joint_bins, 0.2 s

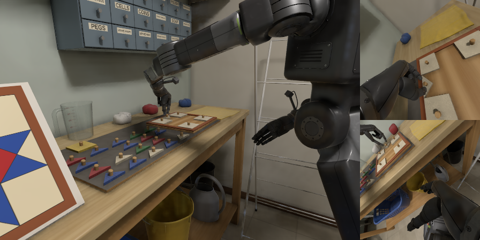R joints -16 26 -28 118 43 -45 57, 255 -8 -9, -21 87 -45, 91 0 -42, 96, tips 15 -12 123, 21 106 124, 4 106 125, -13 107 122, -28 104 102. L joints 68 34 -74 43 102 -50 -47, 636 292 56, 0 0 -100, -75 67 0, 11, tips 15 -28 124, 15 -65 125, 6 -43 74, -10 -40 66, -21 -39 60. Torso joints 396. Base. Camera -390 665 305, 88 -39 -26, -41 -91 -1

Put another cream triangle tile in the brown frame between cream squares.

128 128 128 128 128 128 128 255 128 128 128 128 128 128 128 128 128 128 128 128 128 128 128 131 139 128 146 125 123 136 29 128 128 128 128 128 128 128 128 128 128 128 128 128 128 128 128 128 128 128
